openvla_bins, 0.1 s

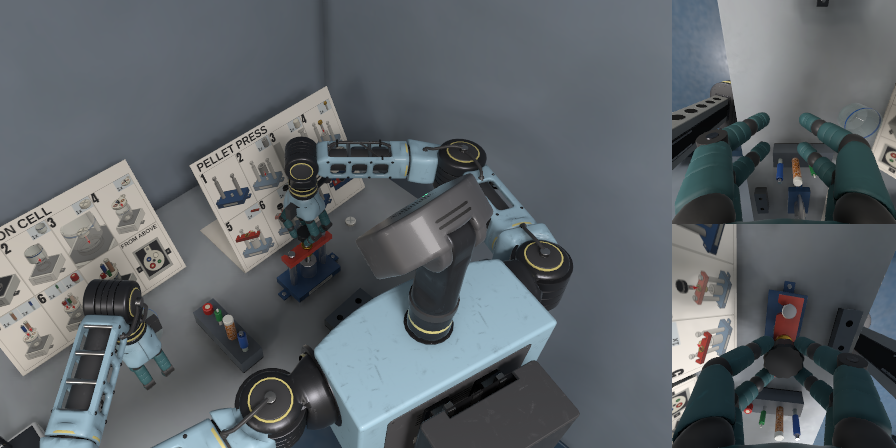R -66 18 1291, 0 65 76, 80 46 -39, 20, tips 20 -18 130, 19 18 130, -19 18 130, -19 -18 130. L -337 260 1045, 0 65 76, -69 -55 47, 30, tips 19 23 131, 19 -23 131, -19 -23 131, -19 23 131. Base. Camera 1165, 0 -65 -76

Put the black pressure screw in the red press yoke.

128 128 128 128 156 161 11 128 128 128 128 128 128 128 128 128 128 129 128 128 128 128 128 128 128 69 128 128 128 128 128 128 128 128 128 128 128 128 128 128 128
